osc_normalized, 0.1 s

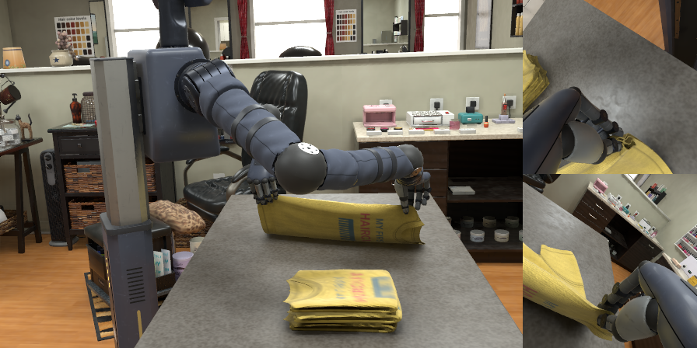R 537 -303 132, 22 24 -94, 64 70 33, 1, tips 15 36 125, 22 50 126, 6 53 127, -12 47 122, -28 49 109. L 245 -54 131, 21 25 -95, 63 71 32, 0, tips 13 -37 126, 24 -50 125, 3 -51 126, -13 -47 122, -28 -49 110. Base. Camera -296 -1421 543, 36 90 -23, 92 -38 -4

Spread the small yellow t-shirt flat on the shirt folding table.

[-0.015, -0.025, -0.008, 0.007, -0.004, 0.000, 1.00, 0.000, 0.000, 0.000, 0.000, 0.000, 0.000, 0.000, 0.000, 0.000, 0.000, 0.000, 0.000, 0.000, 0.000, 0.000, -0.017, -0.025, -0.006, 0.005, -0.004, 0.000, 1.00, 0.000, 0.000, 0.000, 0.000, 0.000, 0.000, 0.000, 0.000, 0.000, 0.000, 0.000, 0.000, 0.000, 0.000, 0.000, 0.000, 0.000, 0.000]
